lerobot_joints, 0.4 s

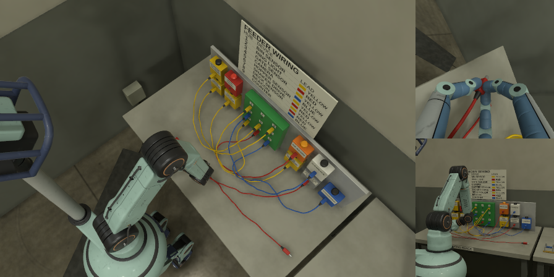R joints 14 31 132 -108 -64 69, 321 128 74, 0 87 -50, 87 25 43, 6, tips 0 -14 145, 4 2 141, -11 8 145. Torso joints 280. Base. Camera 96 -373 1343, 28 28 -92, 63 -78 -5
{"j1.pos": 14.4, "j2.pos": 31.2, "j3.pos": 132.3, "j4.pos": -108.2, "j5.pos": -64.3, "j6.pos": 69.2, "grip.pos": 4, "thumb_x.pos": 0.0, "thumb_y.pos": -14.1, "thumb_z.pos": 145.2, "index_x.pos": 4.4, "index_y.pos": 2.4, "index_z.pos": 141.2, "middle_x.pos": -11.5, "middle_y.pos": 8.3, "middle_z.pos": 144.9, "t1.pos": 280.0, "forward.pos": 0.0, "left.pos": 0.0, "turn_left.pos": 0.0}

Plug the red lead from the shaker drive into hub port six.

{"j1.pos": 19.1, "j2.pos": 26.1, "j3.pos": 133.5, "j4.pos": -108.2, "j5.pos": -66.5, "j6.pos": 75.3, "grip.pos": 0, "thumb_x.pos": 0.0, "thumb_y.pos": -0.5, "thumb_z.pos": 137.8, "index_x.pos": -3.3, "index_y.pos": -1.5, "index_z.pos": 136.2, "middle_x.pos": 1.5, "middle_y.pos": -7.7, "middle_z.pos": 133.9, "t1.pos": 280.0, "forward.pos": 0.0, "left.pos": 0.0, "turn_left.pos": 0.0}
